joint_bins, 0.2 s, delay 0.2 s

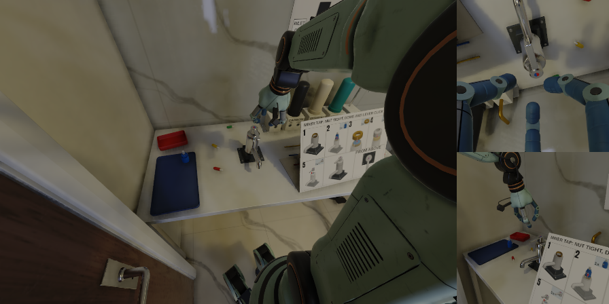R joints 30 -8 110 12 50 -58, 388 -190 277, 33 -10 -94, 87 41 27, 35, tips 0 -30 145, 20 12 143, -20 11 143. Torso joints 205. Base. Camera 43 169 632, 57 -35 -74, -52 -85 0

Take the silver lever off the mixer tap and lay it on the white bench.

126 133 121 124 132 120 97 128 128 128 128 128 128 128 128 128 128 128 128 128
